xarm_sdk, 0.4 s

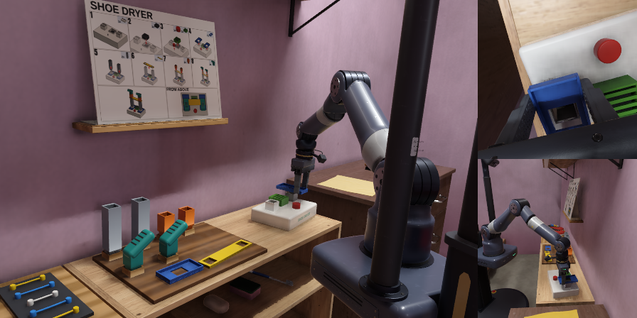R 648 -112 828, 1 3 -100, -53 85 2, 57. Base. Camera -557 690 1227, 89 -40 -20, -40 -92 5
arm.set_servo_cartesian([648.0, -111.9, 828.4, 178.8, 1.4, -148.2])
arm.set_gripper_position(441)
base.move(0.0, 0.0, 0.0)

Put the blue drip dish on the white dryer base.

arm.set_servo_cartesian([648.0, -112.0, 815.1, 175.4, 5.0, -148.5])
arm.set_gripper_position(364)
